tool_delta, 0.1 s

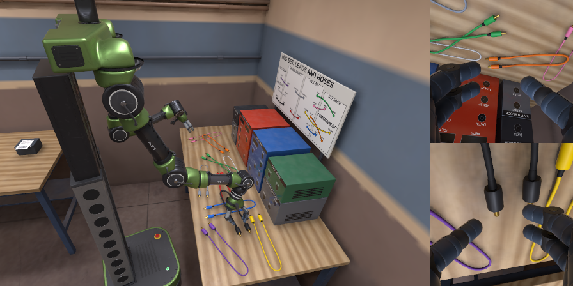R 162 976 735, 24 95 -19, 93 -17 31, 41, tips 0 -28 145, 12 29 146, -12 29 146. L -137 788 1328, 42 88 21, -44 0 90, 40, tips 0 28 145, 12 -29 146, -12 -29 146. Base. Camera 1061, 2 56 83, 100 -4 0

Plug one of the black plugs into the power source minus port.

R500500500500500500505t500496501i500502501m500502501 L500500500500500500506t500504501i500498500m500498500
